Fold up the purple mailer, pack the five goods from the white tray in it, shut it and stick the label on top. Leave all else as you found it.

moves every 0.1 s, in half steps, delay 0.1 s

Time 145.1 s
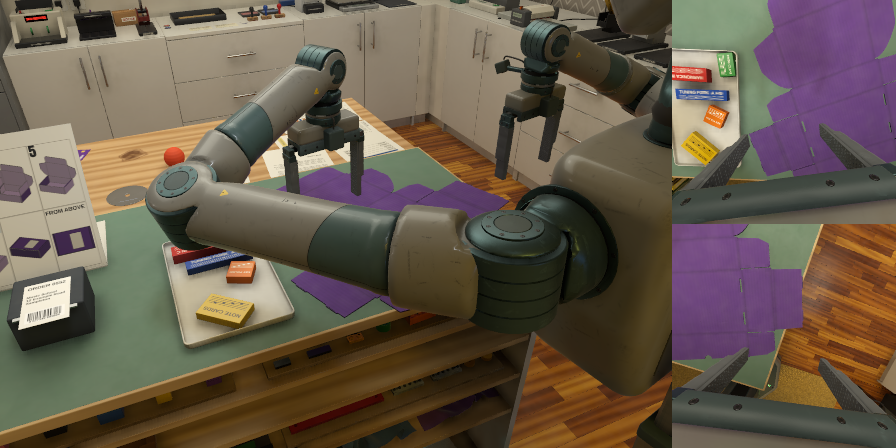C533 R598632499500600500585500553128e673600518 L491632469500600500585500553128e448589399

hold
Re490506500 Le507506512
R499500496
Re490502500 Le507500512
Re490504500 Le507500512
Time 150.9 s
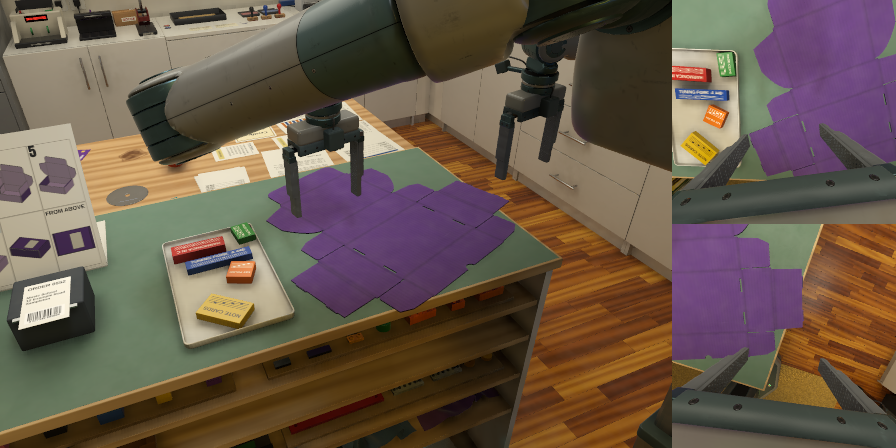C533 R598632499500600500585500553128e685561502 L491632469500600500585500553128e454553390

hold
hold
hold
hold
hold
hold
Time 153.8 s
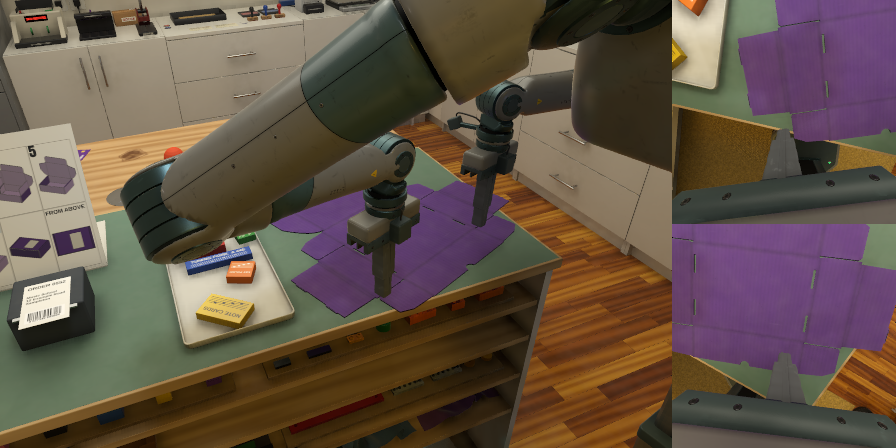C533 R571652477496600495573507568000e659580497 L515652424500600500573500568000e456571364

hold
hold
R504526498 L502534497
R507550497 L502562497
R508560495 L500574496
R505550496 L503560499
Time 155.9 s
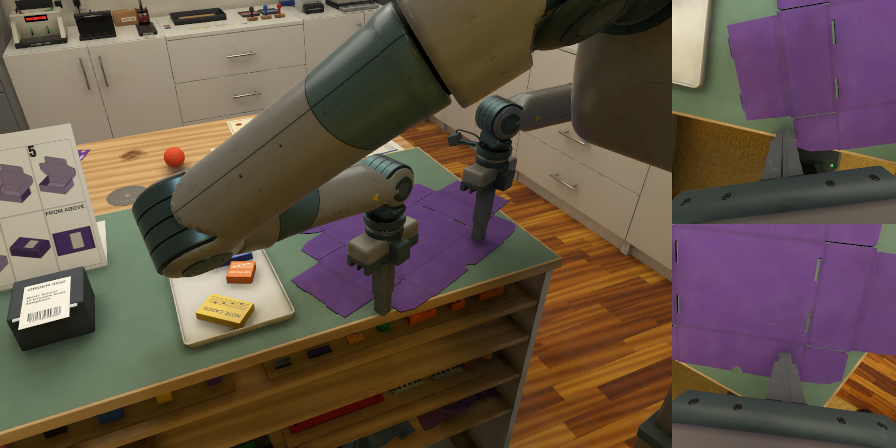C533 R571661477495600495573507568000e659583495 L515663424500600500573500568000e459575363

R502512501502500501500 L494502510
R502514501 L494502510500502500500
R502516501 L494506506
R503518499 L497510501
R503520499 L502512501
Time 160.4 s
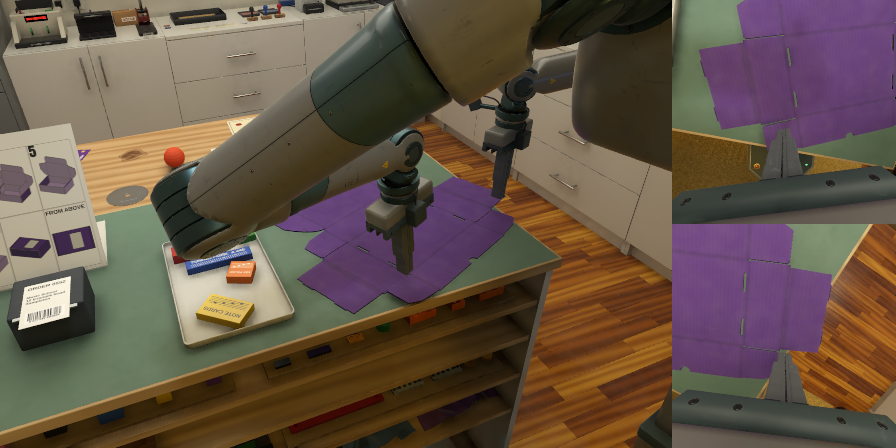C533 R595654516499600499571502571000e679564503 L529652442510599509571487570000e462576374

R558514608504498498500 L537502532497498505500
R540536592 L537504532497500505500
R522564563 L534504533497500505500
R504568528 L532504532497498505500
R491550499 L533502530
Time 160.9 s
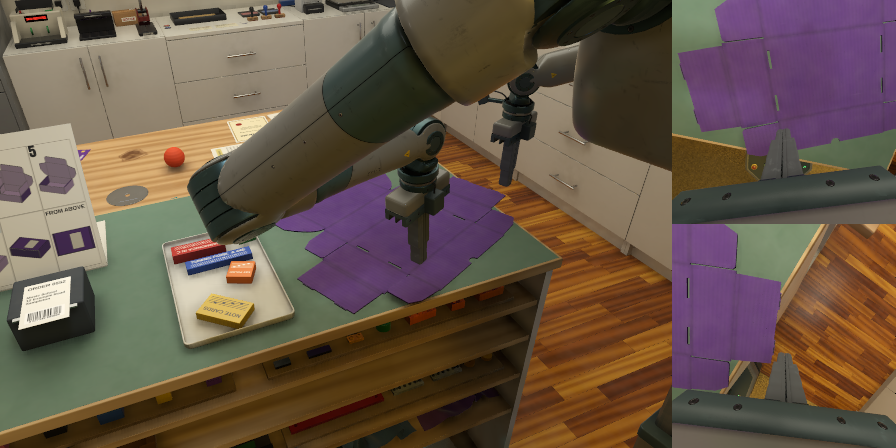C533 R601662532500600499570501571000e680563503 L536652449506600507570491571000e469579386

R483522482 L530502523498498503500
R481506474
R481500474
R479500473
R481500477
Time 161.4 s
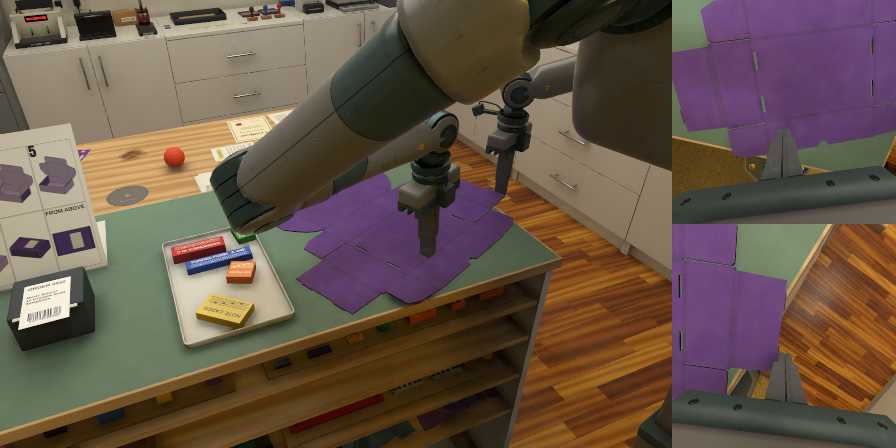C533 R598665528500600500570500571000e677565503 L540652453505600506570492571000e473581392

R487500483
R499498494
R510494504e476510501
R515482509
R517464506
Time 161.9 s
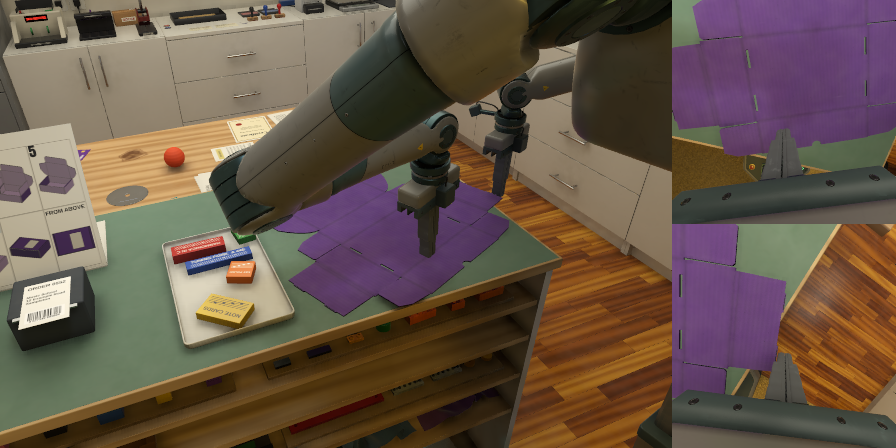C533 R597664527500600500570500571000e677566503 L540652453505600506570492571000e473581392

R511450486
R497444447
R487450407
R477466380
R479482389
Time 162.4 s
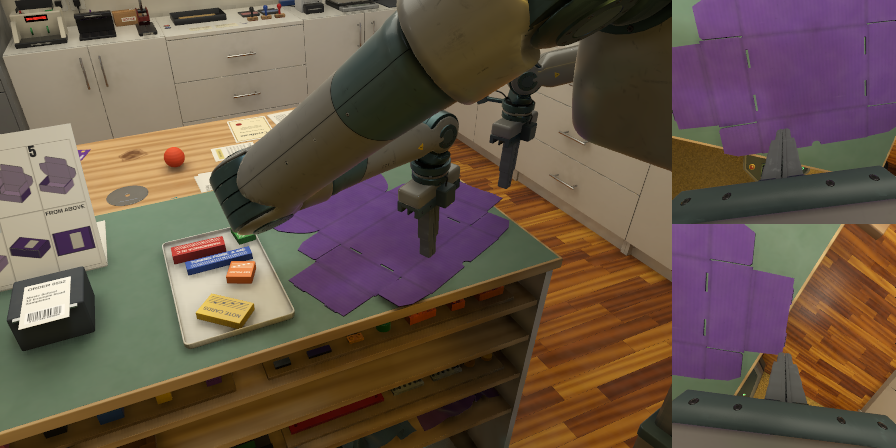C533 R596653516499600501570500571000e681563503 L540652453505600506570492571000e473581392

R487494426
hold
R499502490
hold
hold
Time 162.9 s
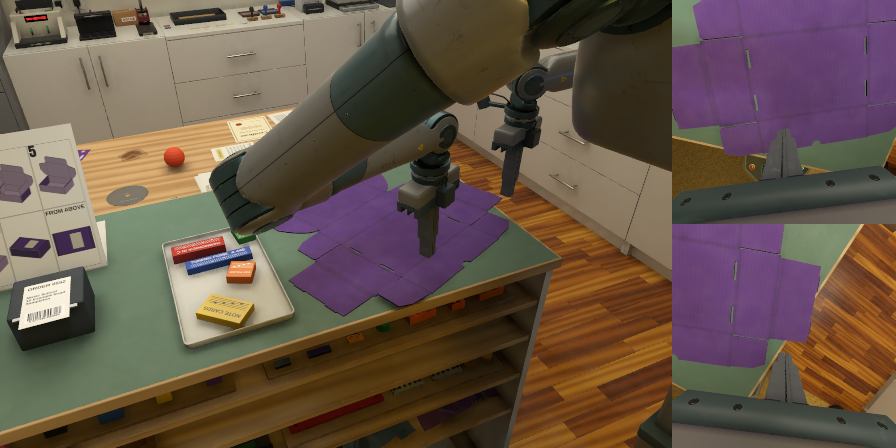C533 R595652507500600500570500571000e680565502 L540652453505600506570492571000e473581392

L502500497
hold
R499500497
R498500496 L500500496
hold
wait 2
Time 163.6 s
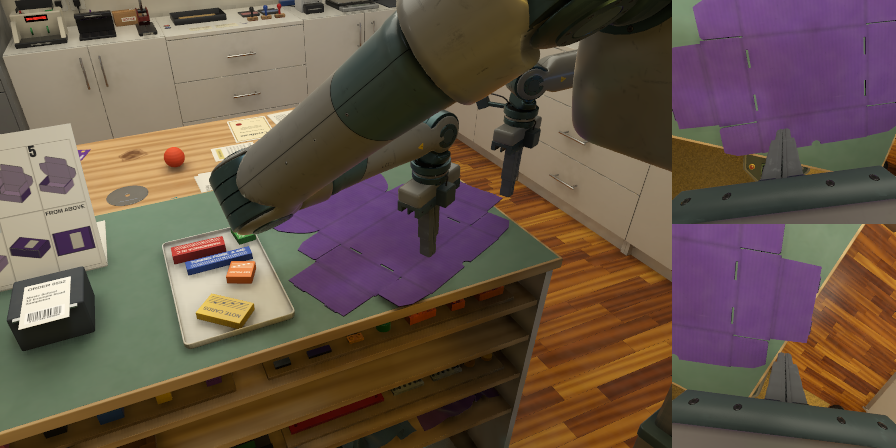C533 R594652507500600500570500571000e680565502 L540652453505600506570492571000e473580392

R488530481500502500500 L483530485498502499500
R478556470 L471554475497504501500
R477562469 L471558475
R485544482501502498500 L484540483
R497532493 L495522492
R500526496 L500518496
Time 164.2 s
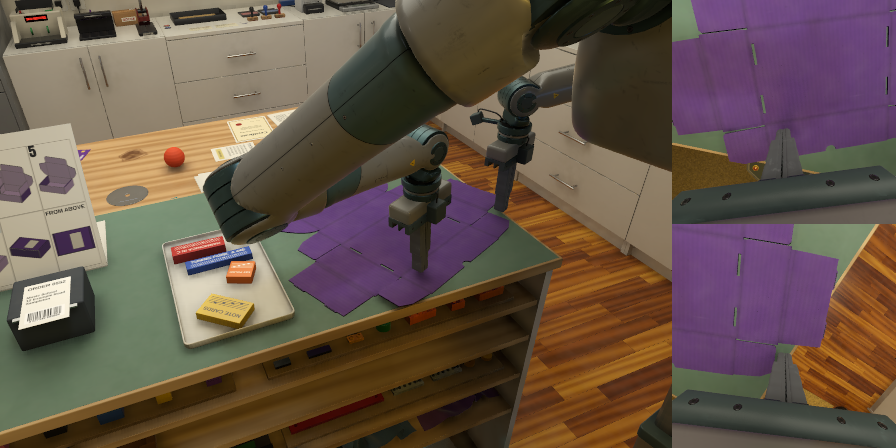C533 R591661503500600500571500570000e675571500 L536660450505600505571493570000e472582387

R497520493 L502518497
R489510487 L503520495
R484510483 L502520497
R479510480 L499522497
R477510476
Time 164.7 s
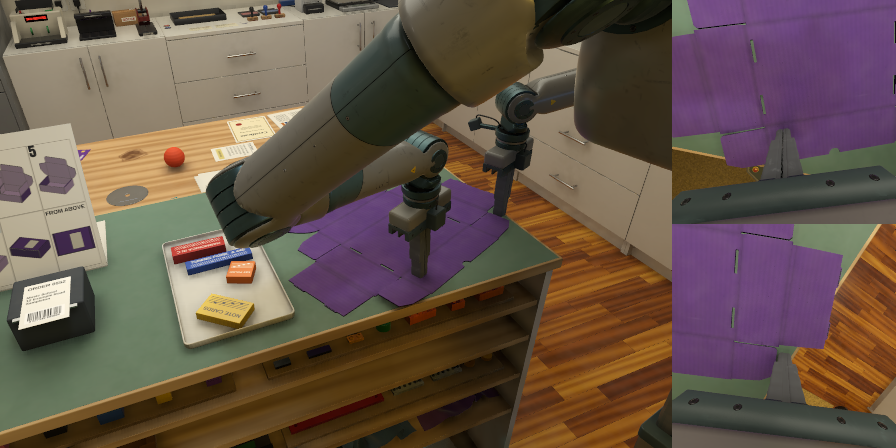C533 R590663503501600501572498570000e673572500 L536662450505600505571493570001e472582387

R478508479
R483506482497500505500
R484502483493498507500
R484498483486498515500
R486494484479498522500
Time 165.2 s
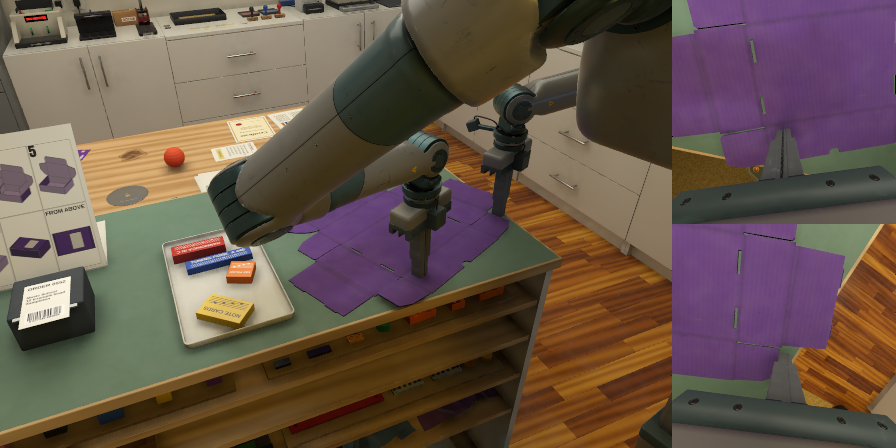C533 R590663502501600501572499570000e673572500 L536662450504600504571494570001e472582387

R486488484474500527500
R484484483477500526500
R484474481484500518500
R480464476491500511500
R472458469
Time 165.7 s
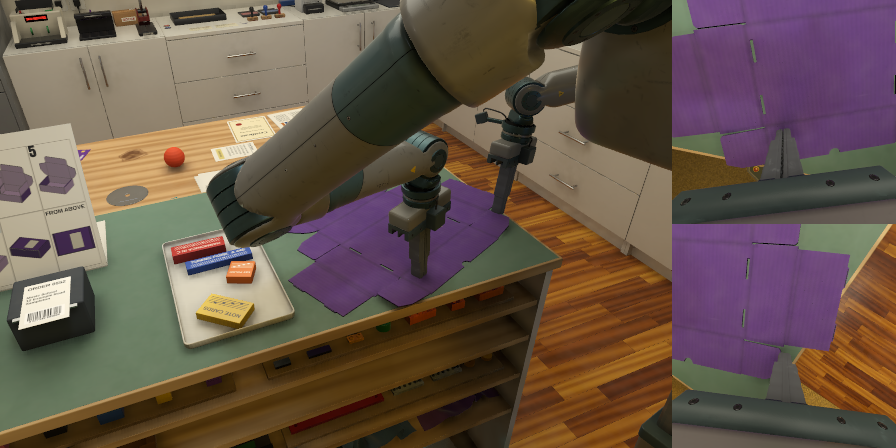C533 R589660502487598488570518569000e681569499 L536662450504600504571494570001e472582387

R463458461
R451462449500500500500
R451462454506500494500
R444464447508500491500
R440472442508500491500
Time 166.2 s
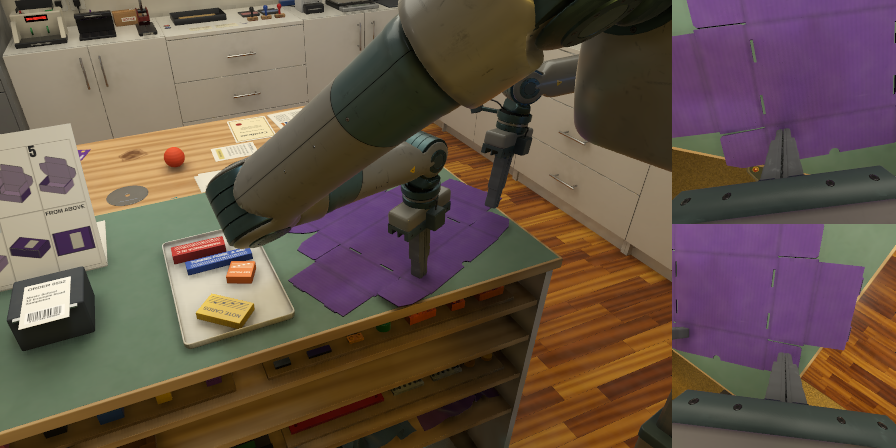C533 R580651494488599489570517569000e673570501 L536662450505600505571493570001e472582387

R435486434506500494500
R437500435
R446524446496500502500
R461548460490500508500 L500518496
R476564474489500510500e483536473 L493498489
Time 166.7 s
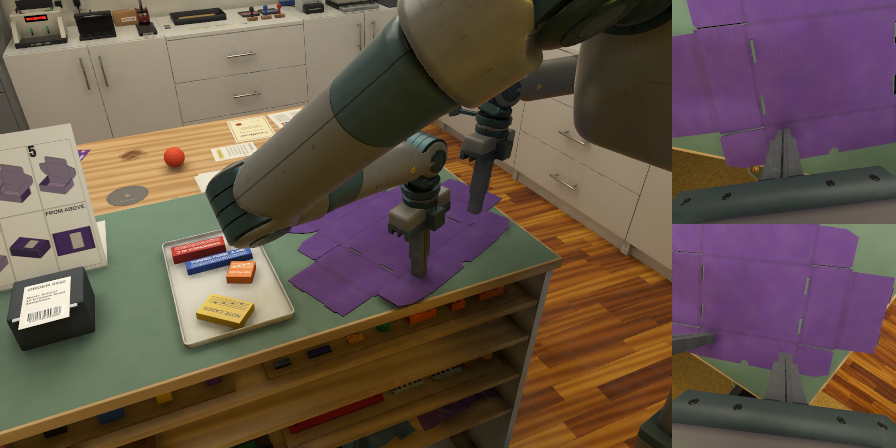C533 R567650481490599491571514569000e660576500 L536662450505600505571493570001e472582387

R485566482492500509500 L483478478498500503500
R494550487 L473472467497500505500
R499532490 L467474461497502505500
R501522494 L460482454494502506500
R503520495 L451488446493500507500
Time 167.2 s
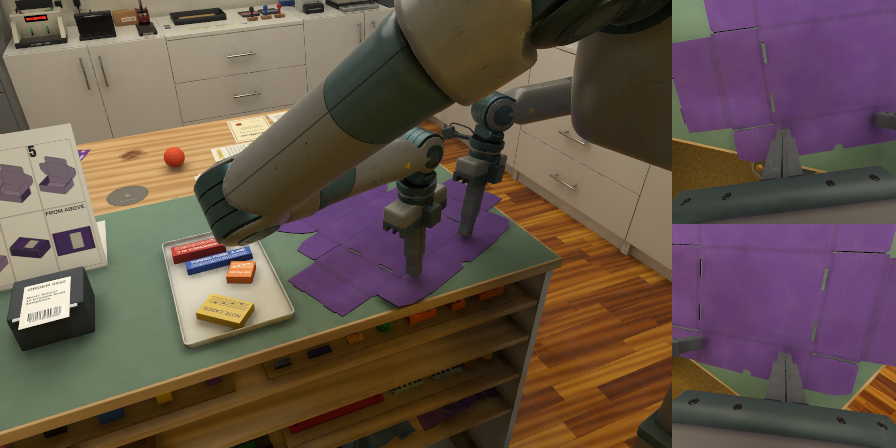C533 R565660479485598486570520569000e660581496 L531658445503600503571496570000e467579383

L436494435
L425504423
R501508498500500500500 L416516418
L423526422
L448528447
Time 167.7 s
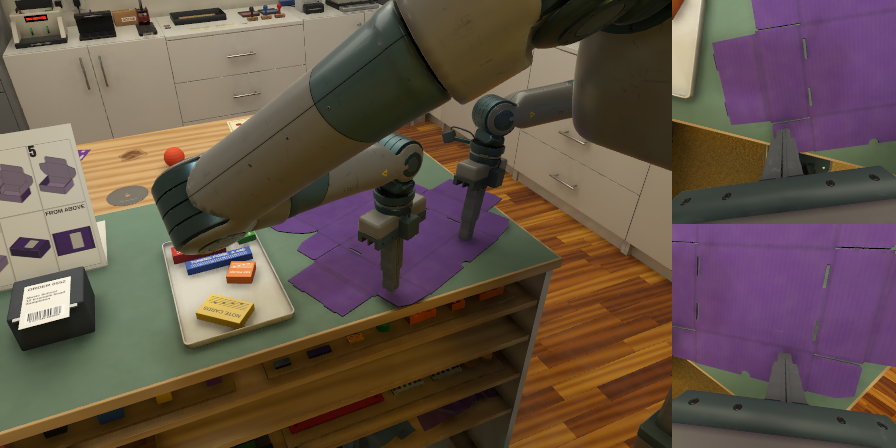C533 R565662478485598486570520569000e660581495 L516658431500600501571500570000e458572367

L476524471
hold
hold
hold
hold
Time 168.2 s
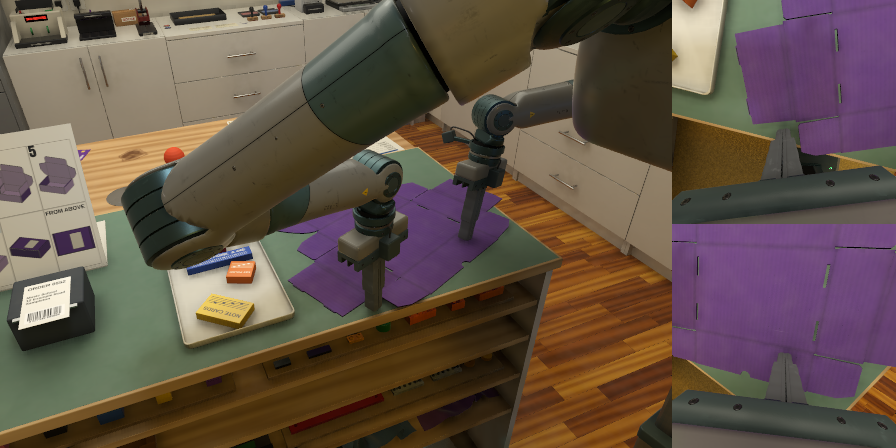C533 R565662478485598486570520569000e660581495 L511661426500600500571500570000e457571363

hold
hold
L503504499
hold
hold
L501504498
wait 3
L502510497
L504518498500502500500
L508518502
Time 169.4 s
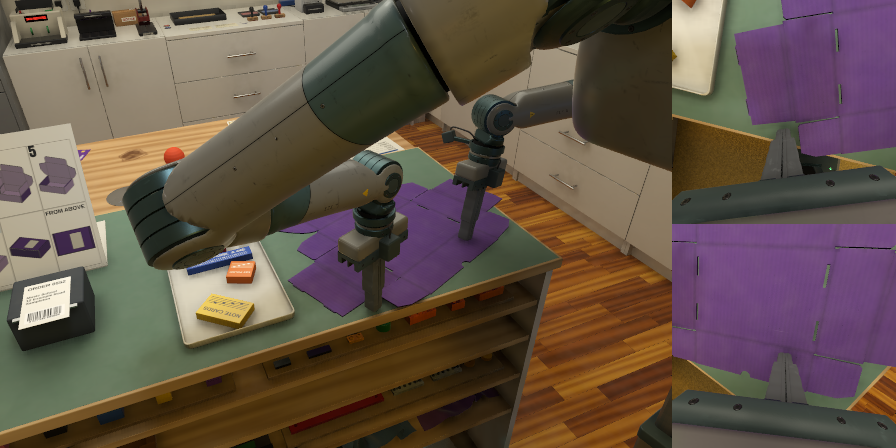C533 R565662478485598486570520569000e660581495 L511662426500600500571500570000e457572363

L515510507
L519510512500500500500
L523510516
L525510520
L525510520
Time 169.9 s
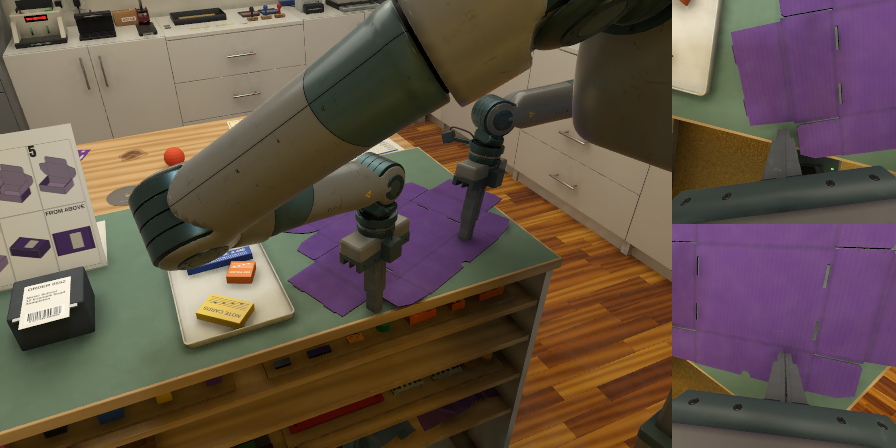C533 R565662478486598486570520569000e660581495 L513663428499600500571501570000e458574366

L523508516
L521508515
L514504508502500497500
R502508497 L512502507506502494500
L510498506513502487500
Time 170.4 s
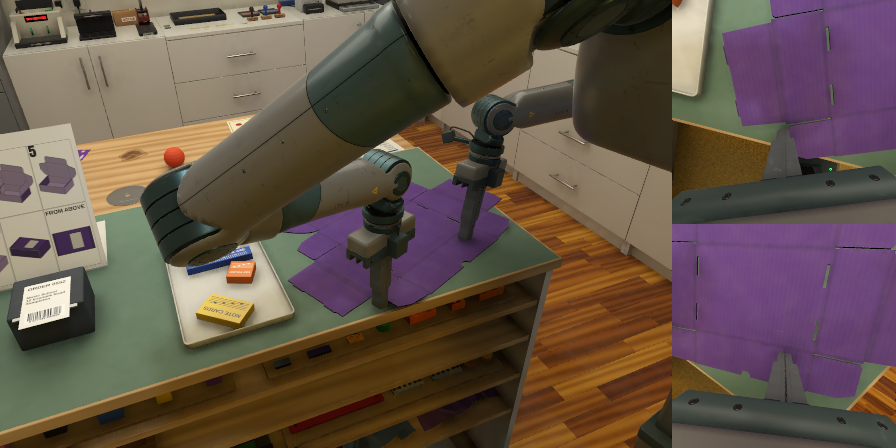C533 R565662479486598486570520569001e660581495 L514663429499600499571501570000e459574368

L508494502519500481500
L506490501524500477500
L506484501524500477500
L510476504517500484500
L514468508
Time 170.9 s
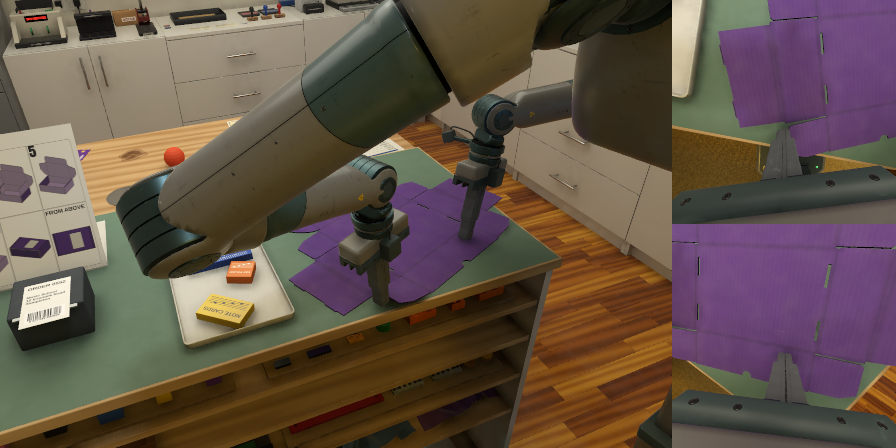C533 R565662479485598486570520569000e661581495 L515661430513598512570482569000e455570356

L523462516
L529460525
L542462535498502503500
L550464545493502507500
L563472555490502508500
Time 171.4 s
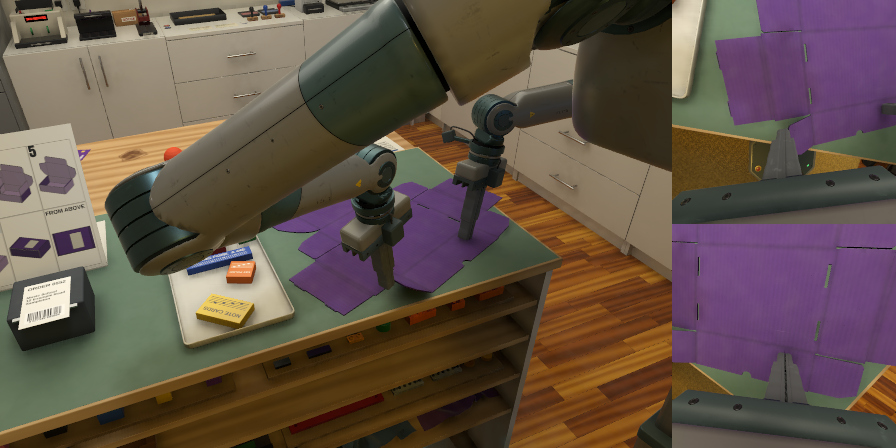C533 R565662479485598487570520569001e660581495 L521652435513598513570481569000e456571363

L566478561489500510500
L567488562
L567500560498500503500
L555522548505500496500
L541544537511500490500
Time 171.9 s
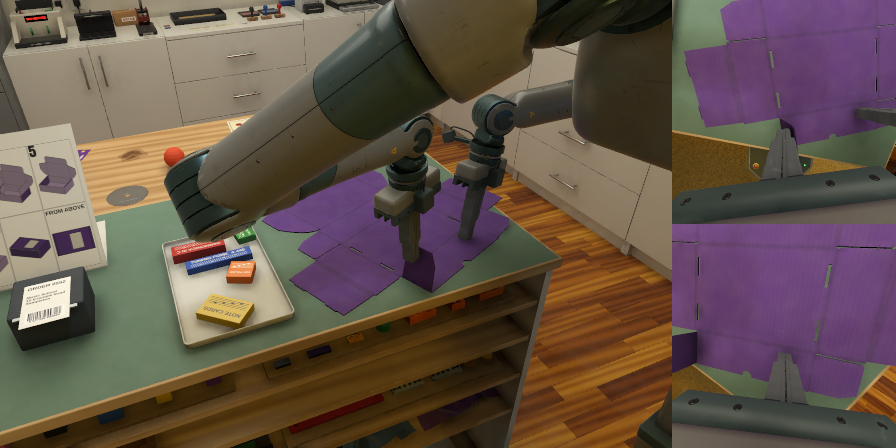C533 R565662479485598486570520569000e660581495 L533649447509599509571487570000e466576384

L526560523511500490500
L516564512510500492500
L509552505
L504536500
L503524499
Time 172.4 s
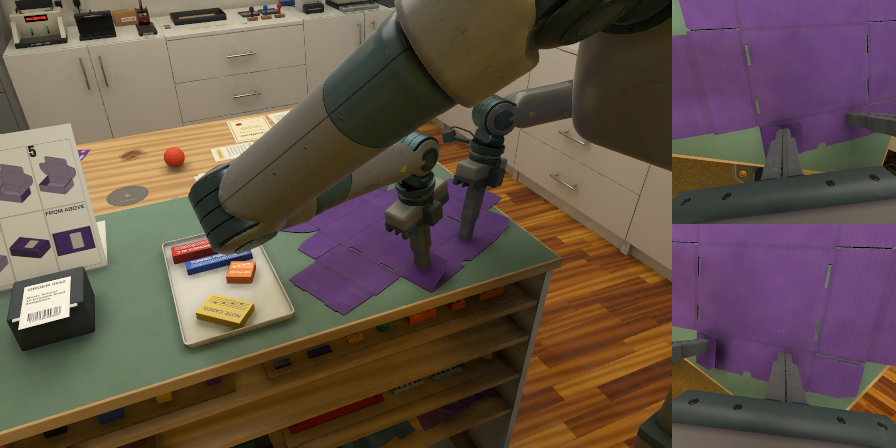C533 R565662479485598486570520569000e660581495 L538660452515598515570479569000e469582381

R502502497 L502512497499500502500
R509470501506500494500 L495480490494500506500
R517436510509500489500 L485446479488500512500
R533416527517500484500 L472422466483502516500
R545424542519500481500 L458424453481502519500
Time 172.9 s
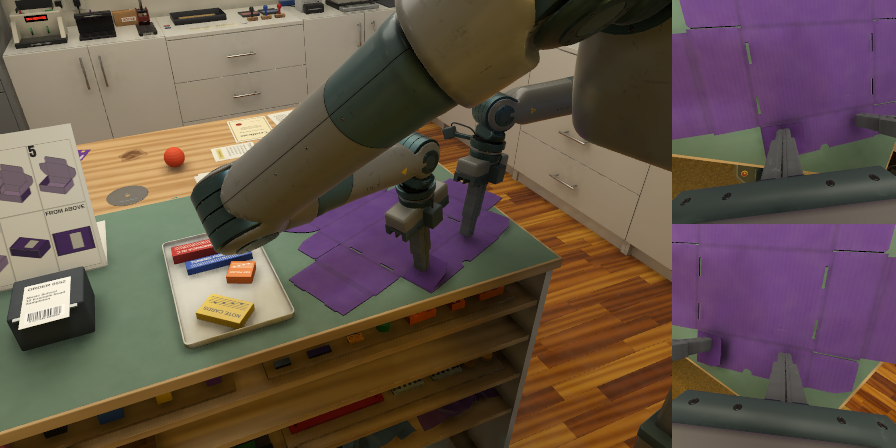C533 R566656480488599490571516569000e660578498 L536656451511599511570484569000e467579384

R562452552519500481500 L446452439481500519500
R563478558515500483500 L440478433485500517500
R549494542 L454496448489500510500
R526500523 L476500471
hold
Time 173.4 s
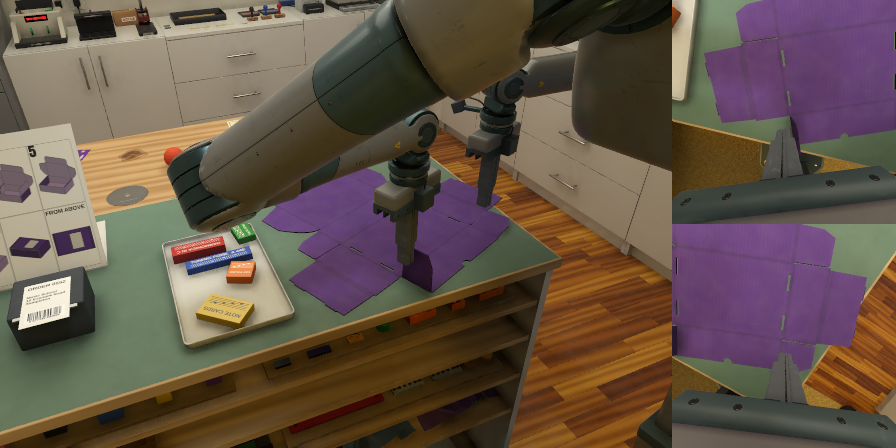C533 R577647490499600500572501570000e664571503 L526648440501600501571499570000e462573382

R503502499501500498500
hold
hold
hold
R523508516 L481506535
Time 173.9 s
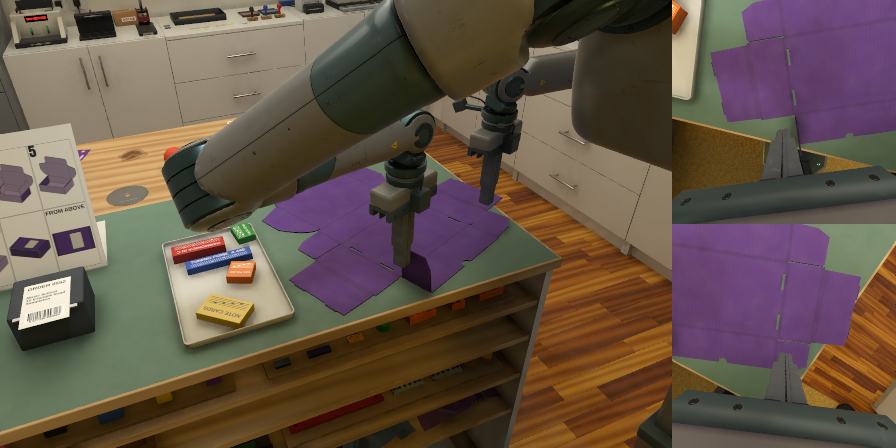C533 R578647491500600500572500570000e663571503 L525648439500600500572500570000e462573382

R546516535 L469510573
R565522554 L489514601504500498500
R567526555 L533520595506500494500e543516571
R558538547 L567534551509500494500
R545550534 L578548499508500495500
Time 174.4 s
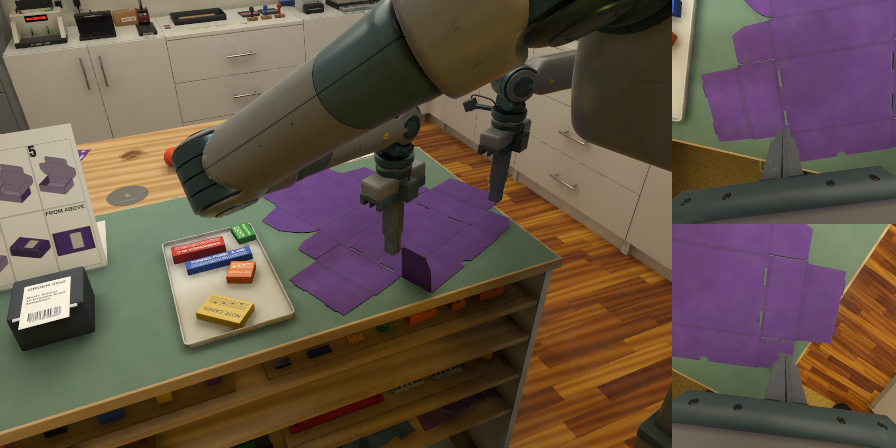C533 R588651500500600500572500570000e675567503 L525650455503600502571497570000e467574391

R525558517 L565562467
R510558506 L546566463504500498500
R503548499 L523556474
R501536498 L511542486
R499524497 L504528493
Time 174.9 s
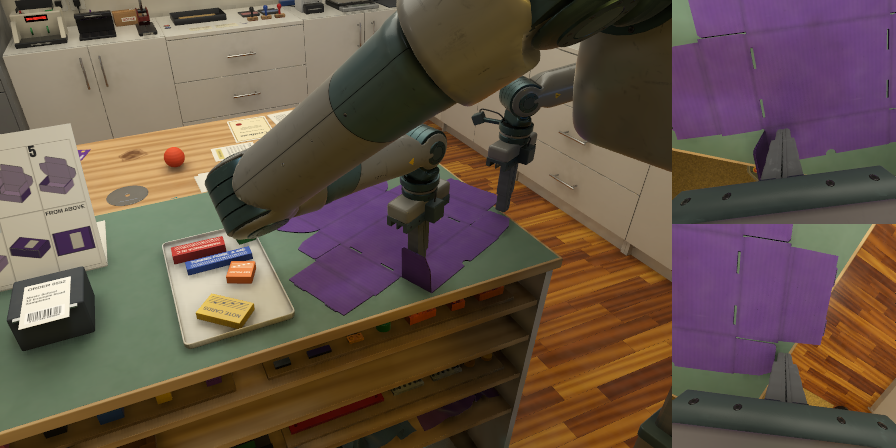C533 R592662504500600500572500570000e676570500 L536662451505600505571494570000e472582389

R498516496 L503522495
R495510492 L503524495
R488510488
R484510483
R481510481
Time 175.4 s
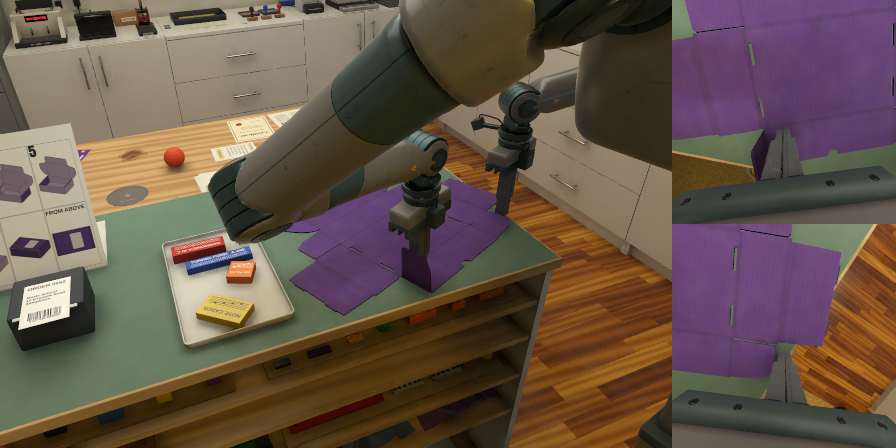C533 R592663503501600501572499570000e675570500 L536662451504600505571494570000e473582389

R480510479
R479508478
R483506482
R488502485494500506500
R489500487486500515500
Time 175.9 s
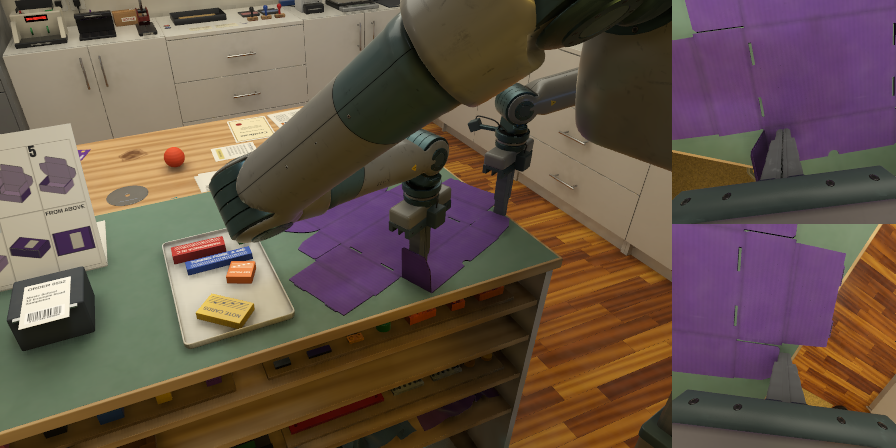C533 R591663502501600502572498570000e673571500 L536662451504600505571494570000e473582389

R489496487479500522500
R488490488475500525500
R490488489476500523500
R492488490485500517500
hold
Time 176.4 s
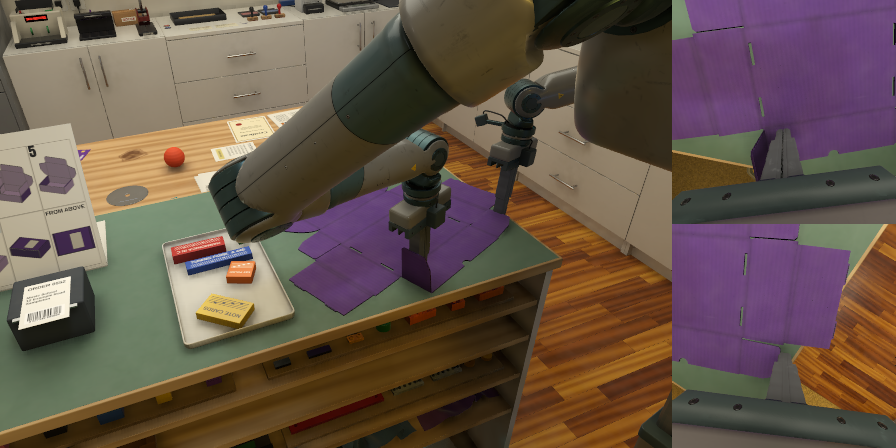C533 R590661502488599488571517569000e681568500 L536662451504600505571494570000e473582389

hold
hold
hold
R490488487
R484474481
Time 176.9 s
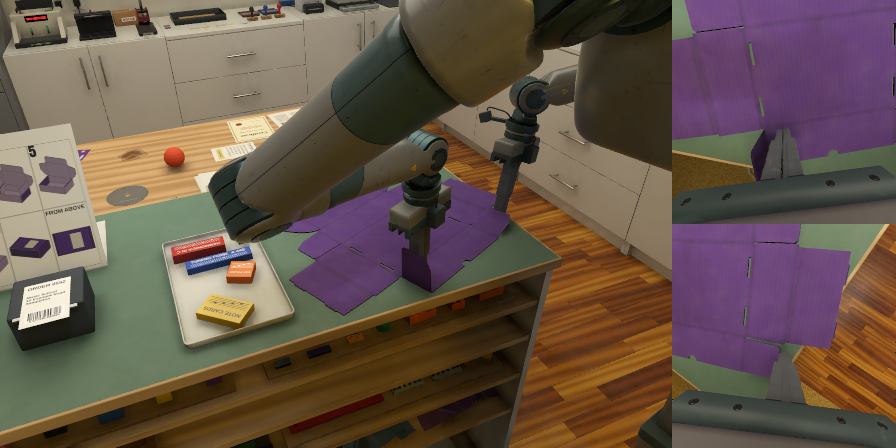C533 R590660501486598487570519569000e682568499 L536662451504600505571494570000e473582389

R475464473
R468460464e460510508
R458462453501500498500
R448464443505500496500
R435472430507500493500
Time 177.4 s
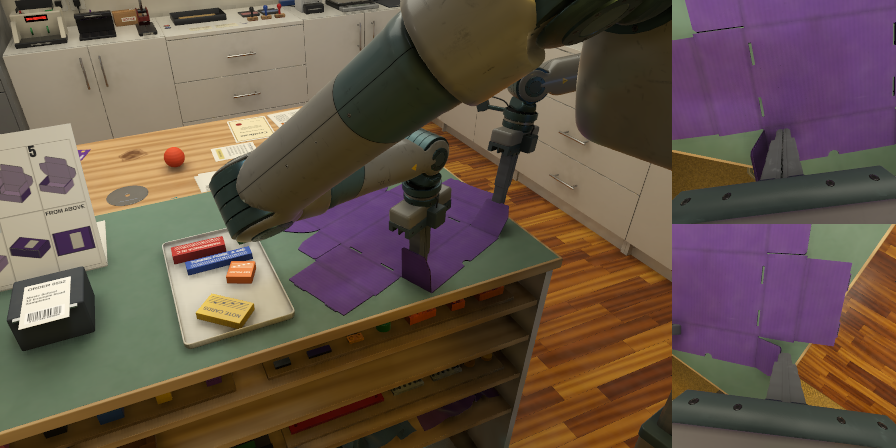C533 R585652496488599488570517569000e678568501 L536662451504600504571494570000e473582389

R431476432508500491500
R432484435
R435498437501500498500
R448522447494500506500
R462546458489500510500
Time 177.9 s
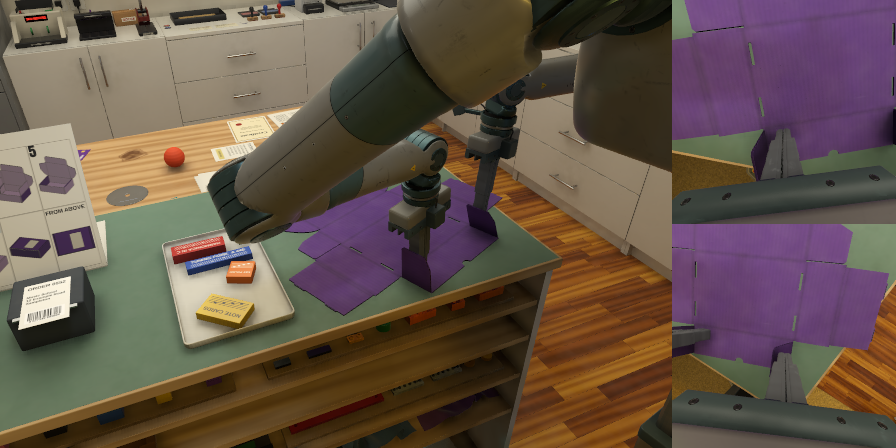C533 R570649483491599491571513569000e662574501 L536662451504600505571494570000e473582389

R477562472489500510500
R485566482492500509500
R493554489
R495538492
R498524496
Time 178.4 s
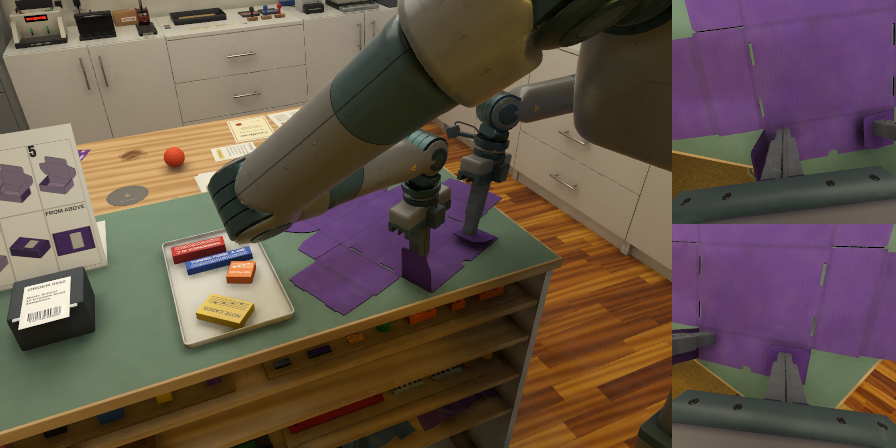C533 R567660479485598486570521568000e662580497 L536662451504600505571494570000e473582389

R499514497501500498500 L503522495
R505482503506500494500 L503512495
R513444513512500488500 L506500494
R530422528517500484500 L506482494
R546422540519500481500 L503464495
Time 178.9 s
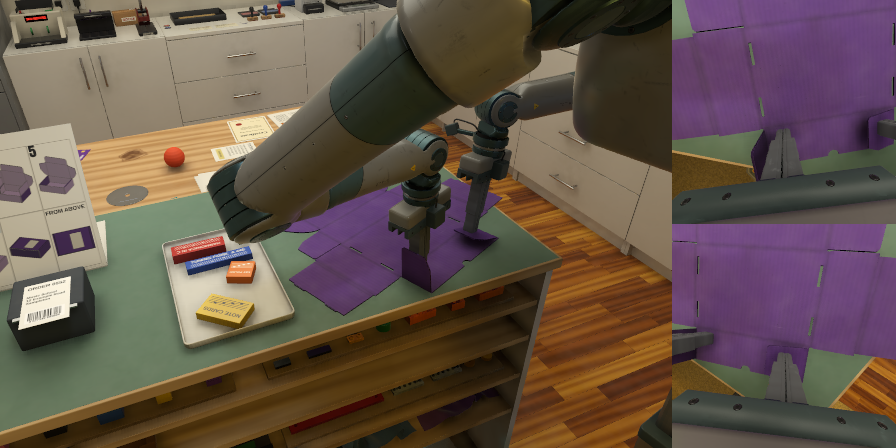C533 R568654481490599491571513569000e661577499 L536662451505600504571494570000e472582389

R562450552518500483500 L493448507499500502500
R568476558515500483500 L483448520
R553494544e508482510 L482464522
hold
hold
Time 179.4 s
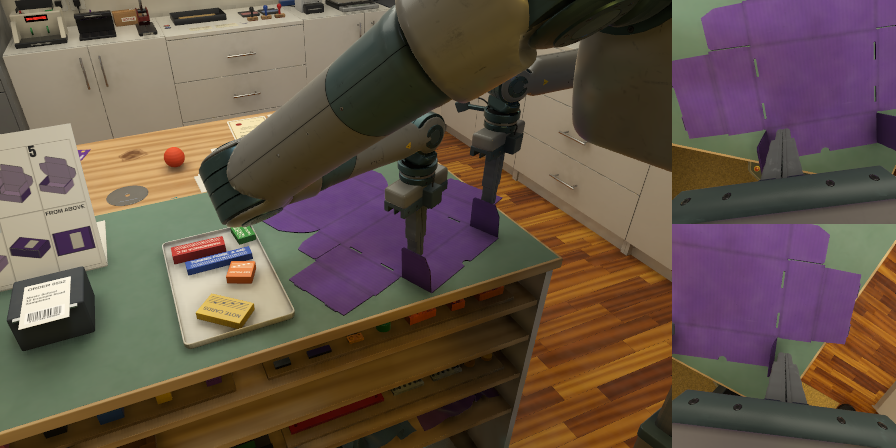C533 R580647491500600500572500570000e665570503 L534653455504600504571494570000e470577392

R501502498
hold
hold
hold
R477506533 L476498523
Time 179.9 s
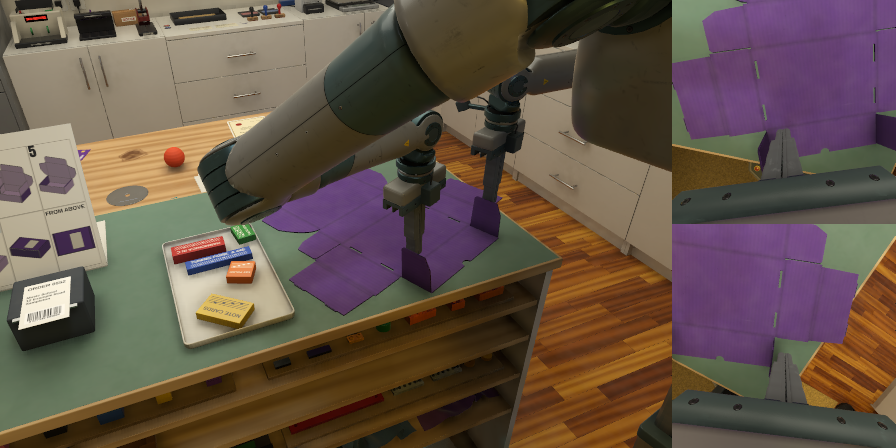C533 R580647492500600500572500570000e665570503 L533653455504600504571494570000e470577392

R455508569 L449496549
R438510598 L427494570501500498500
R435512606 L420500573
R439518608 L419506575
R442520610 L418510572
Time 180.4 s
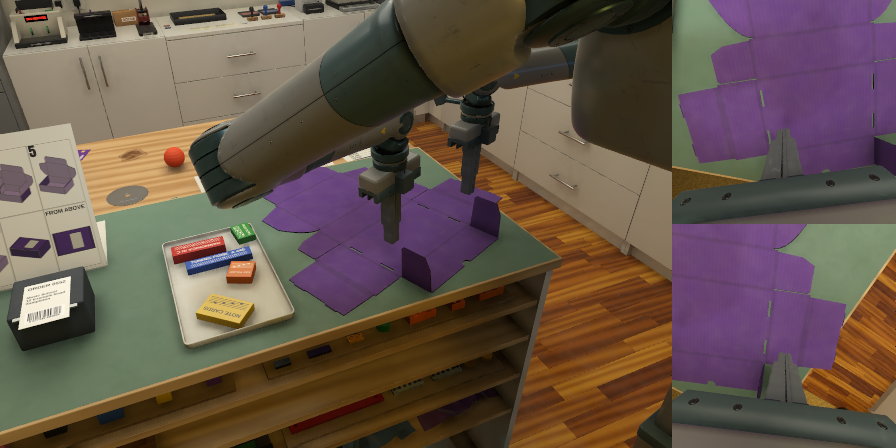C533 R568649510500600499572500570000e655568506 L520652468505600504571494570000e467571396

R445524609 L420512573
R446526608 L423514572e520490543
R448528604 L426514572
R453532600 L430520568502500501500
R463540583 L445534551
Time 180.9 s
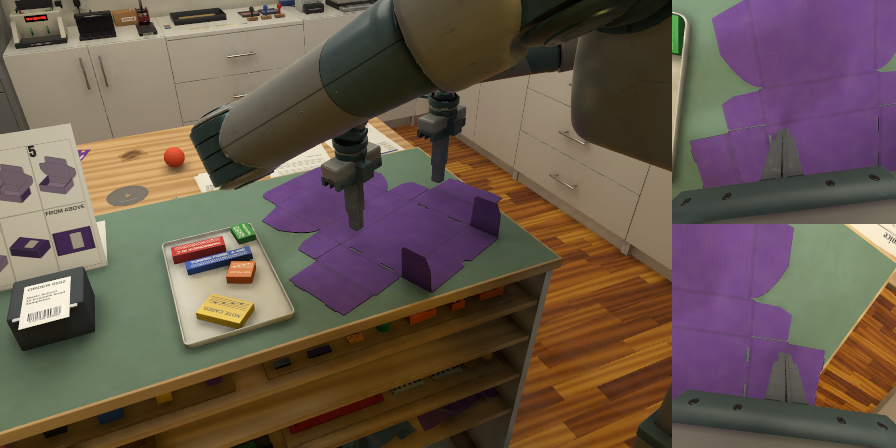C533 R556655534500600499572500570000e638565508 L503655484505600504571494570000e468568402

R476548563 L463548534
R489544533 L483548516
R496532514 L495538504
R501520498 L503526499
R501514494 L506522499
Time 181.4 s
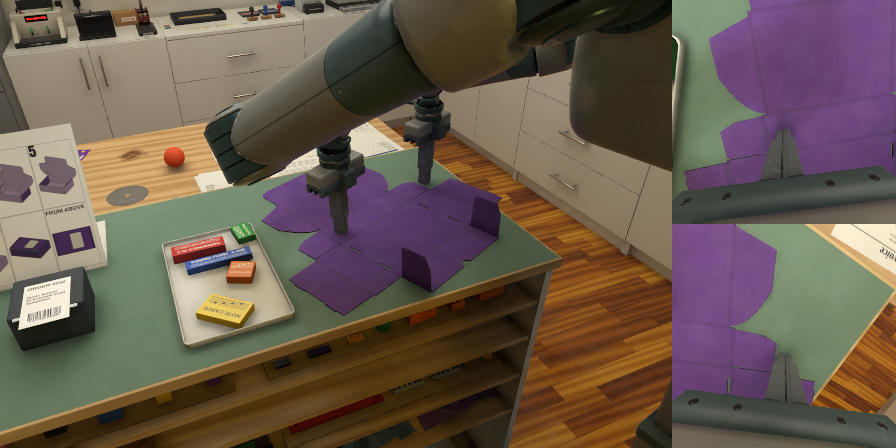C533 R553663543500600500572500570000e629566506 L498662489505600505571494570000e471569405

R498510492
R494510487 L504524498
R488510481
R486510477
R484508476
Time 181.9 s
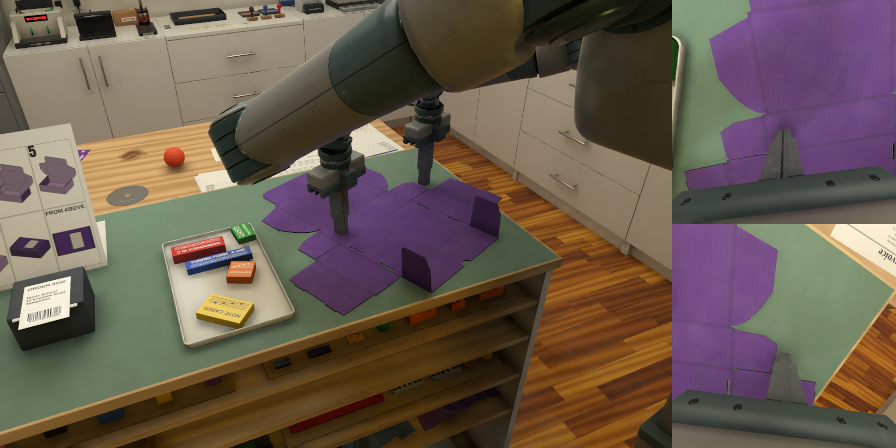C533 R552663542500600501572499570000e628567505 L498662489504600504571494570001e472569405

R484508476
R488504481
R489502484494498506500
R491498485487498513500
R491494485479498520500
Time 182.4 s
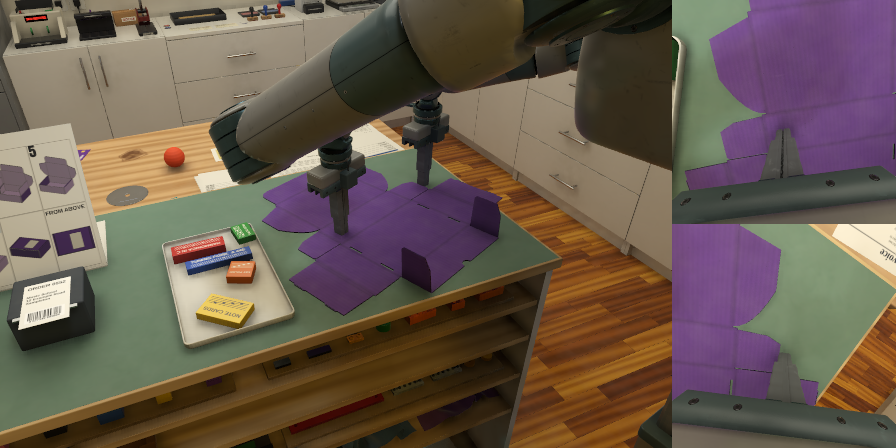C533 R552663541499600500571501570000e629567505 L498662489504600504571495570001e472569405

R491488485476500523500e480512487
R489484484476500523500
R485476482482500517500
R481468477
R473462467
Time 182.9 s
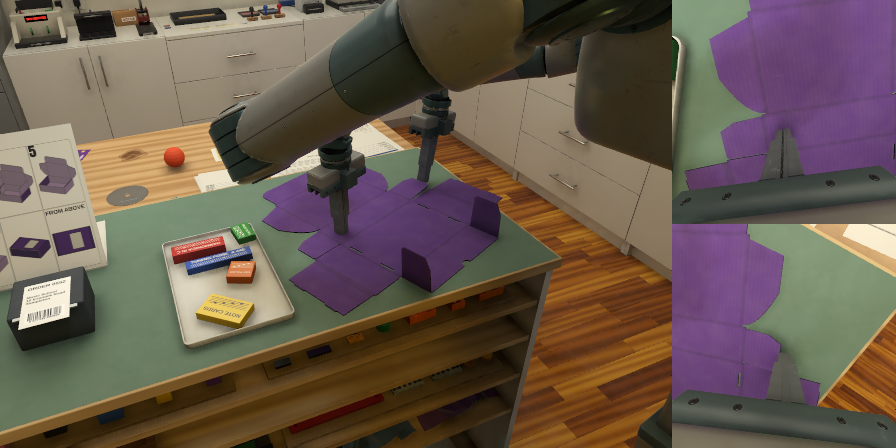C533 R551658541486598487570519569000e634568506 L498662489504600504571495570001e472569405

R464462459
R452464447501498498500
R441466436504498493500
R428474423507498493500
R427482425507500493500
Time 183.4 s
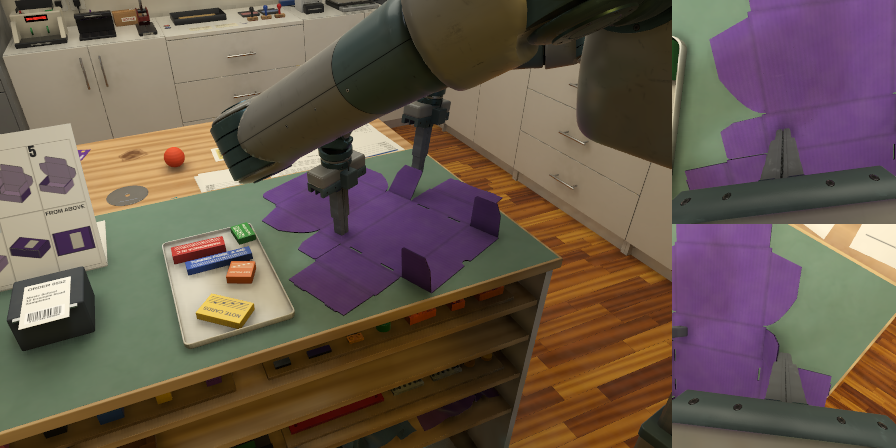C533 R543650532489599490570515569000e630565507 L498662489504600504571494570001e472569405

R433486433
R438498436
R448522447494500506500
R461546460489500510500 L502518497
R477562476489500510500 L496500488500500500500
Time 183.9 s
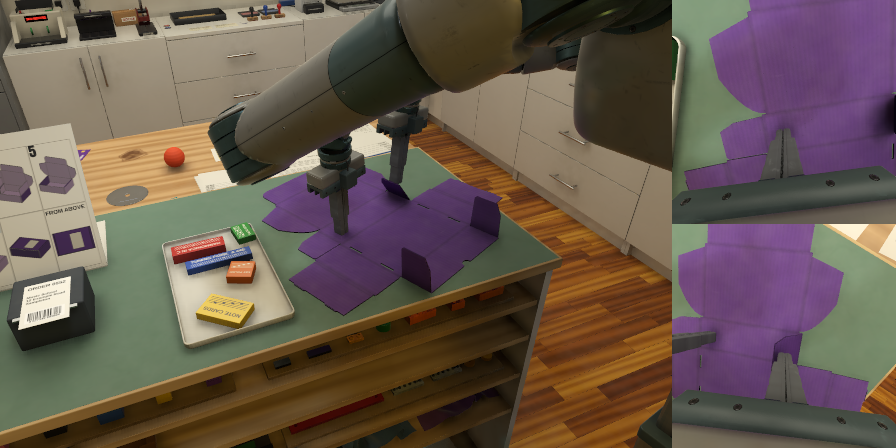C533 R530651520489599490571515569000e621567503 L498662489504600504571494570001e472569405

R487564483492500509500 L486480480499500502500
R495550490 L475472468497500505500
R501530491 L468472460497500505500
R504518490 L463480449494500506500
R504516490 L460486450494500506500
